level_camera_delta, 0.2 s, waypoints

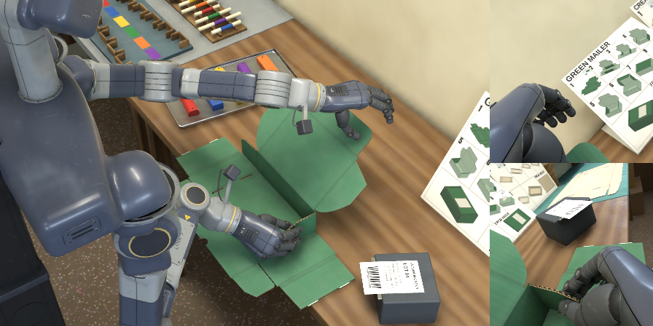R 68 1216 1015, 71 54 46, 54 0 -84, 0, tips 16 39 124, 22 50 125, 5 50 125, -12 49 121, -28 48 110. L 231 1039 1146, 52 85 8, -84 53 -12, 60, tips 15 -9 124, 21 -84 125, 4 -84 125, -12 -85 122, -27 -87 109. Base. Camera 1259, -2 70 71, 100 3 0

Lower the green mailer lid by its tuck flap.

R500503500500500500500t501536480i497478489m499493496r501496498l500500500 L492490494500500501501t500500500i500500500m500500500r500500500l500501500 B500500500
